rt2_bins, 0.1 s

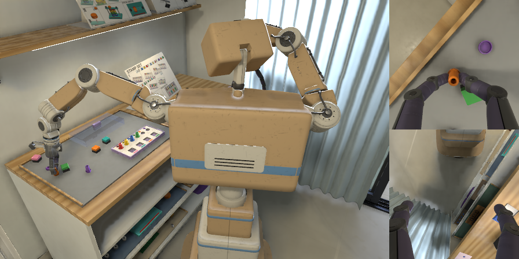R 406 -50 1080, 0 0 -100, 0 100 0, 126, tips 0 -74 146, 0 74 147. L 13 778 821, -8 16 -98, 94 35 -2, 11, tips 0 14 146, 0 -14 146. Base. Camera -800 24 1600, 83 13 -54, 14 -99 -2

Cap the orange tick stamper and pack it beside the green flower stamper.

0 128 128 128 128 128 128 0 128 128 128 128 128 128 133 124 139 128 128 128 255 128 128 128 128 128 128 128 128 128
